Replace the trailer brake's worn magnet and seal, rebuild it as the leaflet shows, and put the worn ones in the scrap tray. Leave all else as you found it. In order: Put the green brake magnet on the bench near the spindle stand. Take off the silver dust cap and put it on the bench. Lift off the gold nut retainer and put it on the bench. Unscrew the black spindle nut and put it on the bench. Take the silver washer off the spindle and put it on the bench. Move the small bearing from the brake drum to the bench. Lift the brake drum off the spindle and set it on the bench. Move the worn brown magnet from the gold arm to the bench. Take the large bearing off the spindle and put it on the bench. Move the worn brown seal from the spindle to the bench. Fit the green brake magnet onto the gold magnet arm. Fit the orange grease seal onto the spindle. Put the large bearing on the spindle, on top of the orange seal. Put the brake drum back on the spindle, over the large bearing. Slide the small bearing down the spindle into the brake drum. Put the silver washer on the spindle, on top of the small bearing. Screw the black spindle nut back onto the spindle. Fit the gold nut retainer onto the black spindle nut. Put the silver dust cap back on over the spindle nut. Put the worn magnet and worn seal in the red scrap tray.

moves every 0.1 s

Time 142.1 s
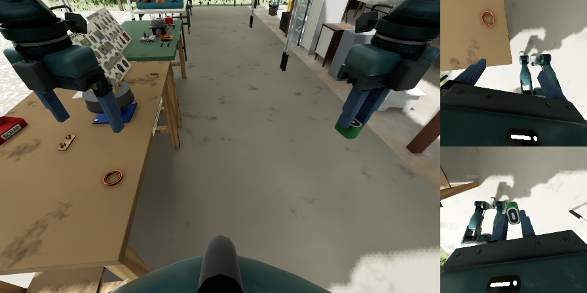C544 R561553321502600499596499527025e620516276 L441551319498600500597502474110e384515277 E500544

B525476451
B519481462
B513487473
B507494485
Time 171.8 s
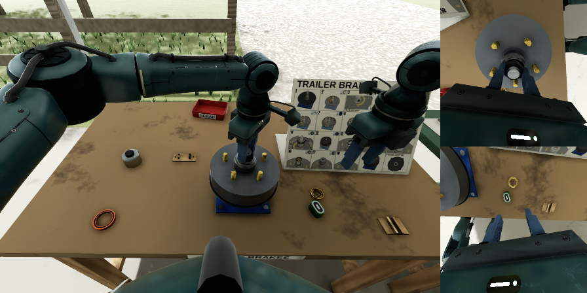C544 R578582322502600499596498527048e629529265 L518588339501600501449502414035e449529311 E500544

L499499499500444500500
L500499499500445500500
L500499500500444500500e501494499
L499499500500444500500
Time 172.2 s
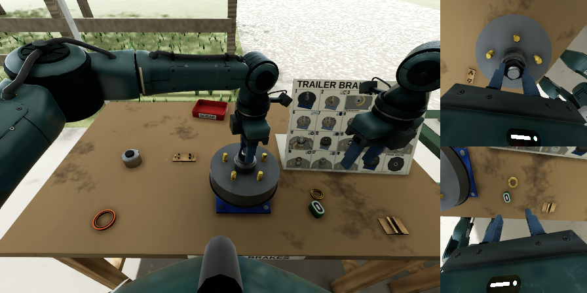C544 R578582322502600499596498527048e629529265 L517589337500600502529502404035e449527311 E500544

L499499499500444500500
L499499499500444500500e500493499
L499499499499445500500
L499499499499445500500
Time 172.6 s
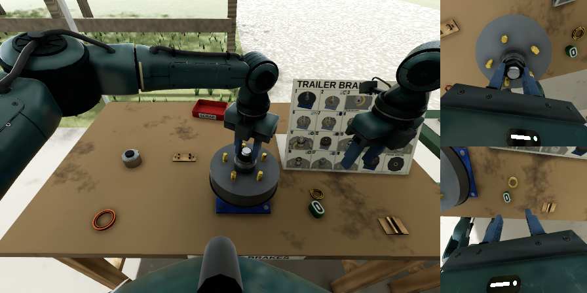C544 R578582322502600499596498527048e629529265 L517589335499600501590502457035e449525310 E500544

L499499499500444500500e501493499
L499499499500444500500
L499499498499444500500e501491498
L500499498499444500500
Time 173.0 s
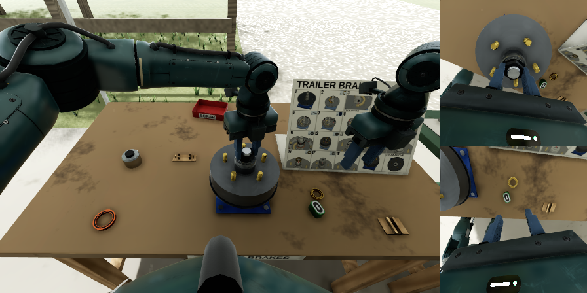C544 R578582322502600499596498527048e629529265 L519588335498600499593502538035e450522310 E500544

L500499498500445500500
L500499499500445500500
L500499499499445500500e503492498
L500499499500449500500
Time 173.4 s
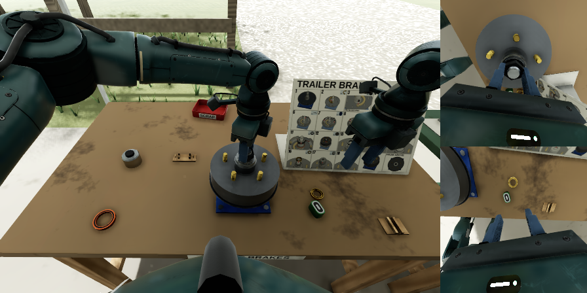C544 R578582322502600499596498527048e629529265 L521588335499600498535502594035e451519309 E500544

L499499499500456500500
L500499499500474500500
L500499500500491500500
hold
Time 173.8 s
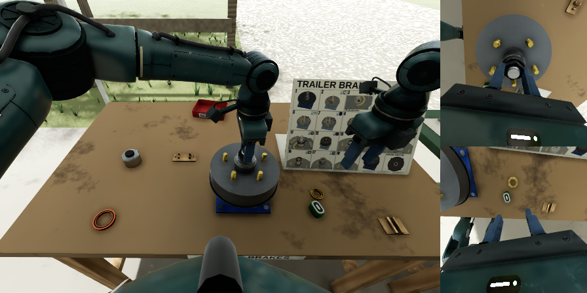C544 R578582322502600499596498527048e629529265 L521588336500600498494502600035e452517309 E500544

hold
L500499500500501500515
L500499500500505500500
L500499500500519500500e499500500
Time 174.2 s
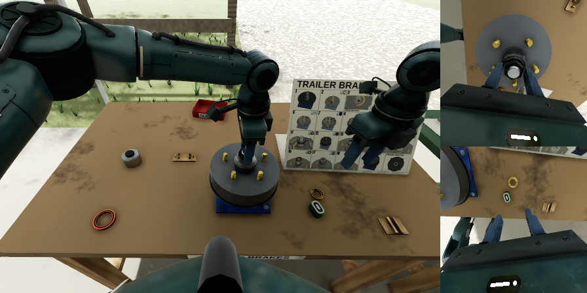C544 R578582322502600499596498527048e629529266 L521588336500600498501502600049e452518309 E500544

L499500500500534500500
L500501500500546500500
L501501500500552500500e499508502
L500500501500555500500
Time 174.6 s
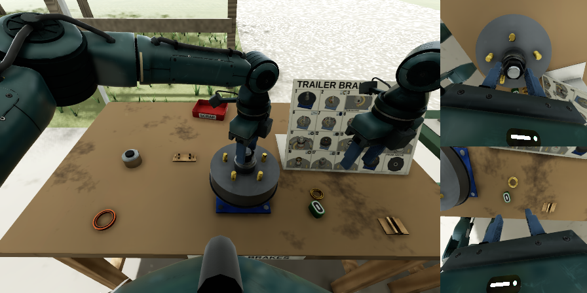C544 R578582322502600499596498527048e629529265 L521588335499600499557502582050e451520309 E500544

L500500500500556500500e498505501
L500501500500555500500
L500500500500555500500
L500500500500556500500e498505501
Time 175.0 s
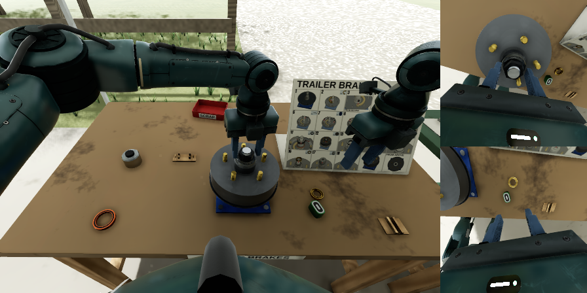C544 R578582322502600499596498527048e629529265 L518588335499600500600501504050e450523310 E500544

L500500500500556500500
L500499500500556500500
L500500500500555500500e500505501
L500500500500555500500
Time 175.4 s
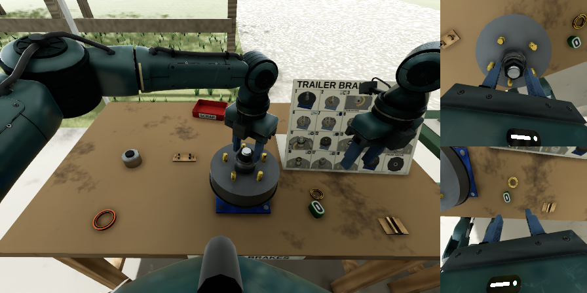C544 R578582322502600499596498527048e629529265 L517588336499600501570501429050e449525311 E500544

L499500500500556500500
L499500500500556500500e498502500
L500500500500556500500
L500500500501556500500
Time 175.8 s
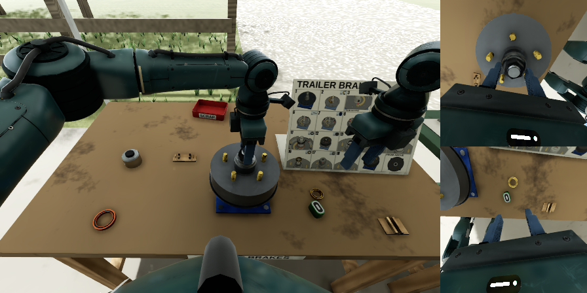C544 R578582322502600499596498527048e629529266 L517588338500600501494501400050e449527311 E500544

L500501500500555500500
L500500500500555500500e500501500
L501500500500556500500
L500500499501556500500
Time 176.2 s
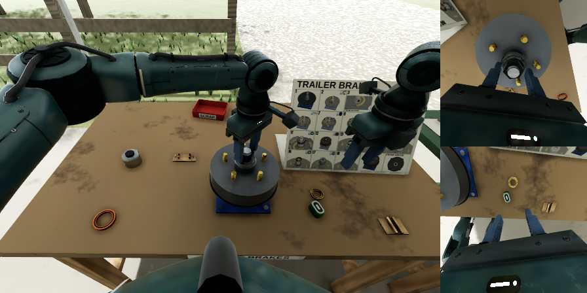C544 R578582322502600499596498527048e629529266 L518588339501600501422502438050e449529311 E500544

L500500500500555500500e499503500
L500500500500555500500
L501500500500555500500
L500501500500551500500e500501500
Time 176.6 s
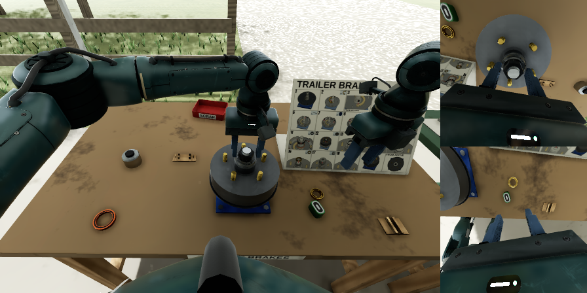C544 R578582322502600499596498527048e629529265 L520588339502600500401502514050e449531311 E500544

L500500500500543500500
L500500500500526500500
L500500500
L500500500500501499500
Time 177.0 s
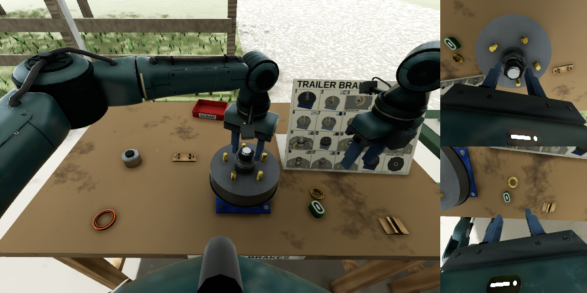C544 R578582322502600499596498527048e629529265 L521588339501600499410502545050e449531311 E500544

hold
L500500500500500500500
hold
hold
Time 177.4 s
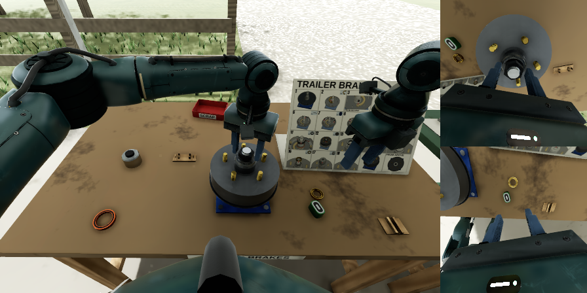C544 R578582322502600499596498527048e629529265 L521588339502600499411502545050e449531311 E500544

L500500500500499500475
L500500501500498500500
hold
L500500500500497500500
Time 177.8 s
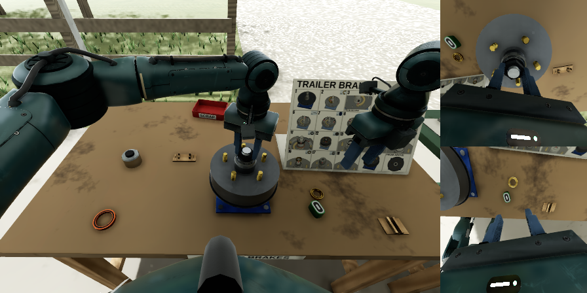C544 R578582322502600499596498527048e629529265 L521588339502600499410502543035e449531311 E500544

L499499500500483500500
L499499500500466500500
L499499500500454500500e501494500
L499499500500447500500
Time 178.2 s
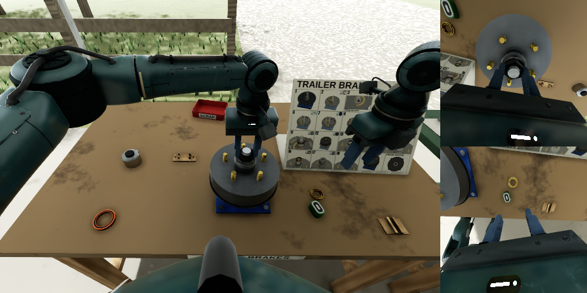C544 R578582322502600499596498527048e629529265 L520588339502600500400502501035e449530311 E500544

L500499500500445500500
L500499500500444500500
L500499500500444500500e500494499
L500500500499444500500
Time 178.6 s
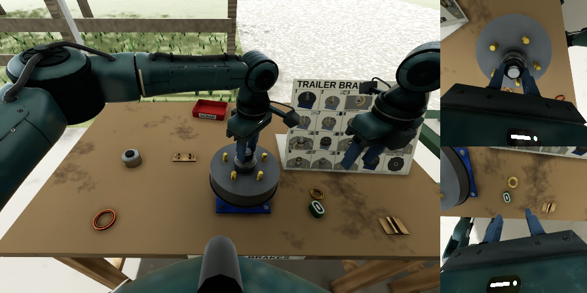C544 R578582322502600499596498527048e629528265 L518588339501600502440502420035e449528311 E500544

L500500500499444500500
L500500500500444500500e502496500
L500500500499445500500
L500500500499445500500
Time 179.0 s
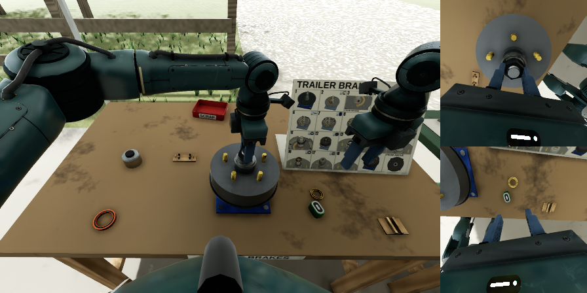C544 R578582322502600499596498527048e629529266 L517588338500600502518502402035e449527311 E500544

L499500500500444500500e500494499
L499500500500444500500
L499500500499444500500
L499500500500444500500e501494499
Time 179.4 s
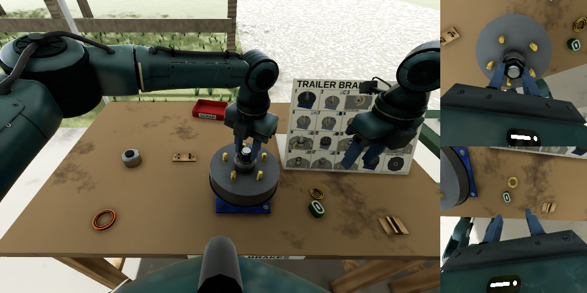C544 R578582322502600499596498527048e629529266 L517588336498600501579502439035e449525311 E500544

L499500500500444500500
L500500500500444500500
L500500500500444500500e502494499
L500500500500445500500
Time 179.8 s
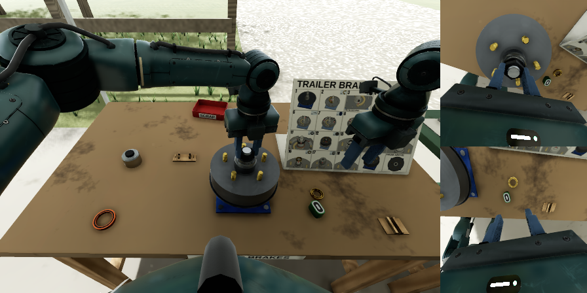C544 R578582322502600499596498527048e629529265 L519588335498600499596502528035e450523310 E500544

L499500500500445500500e500491498
L499500500500444500500
L500501500500444500500
L500501500500445500500e502493498
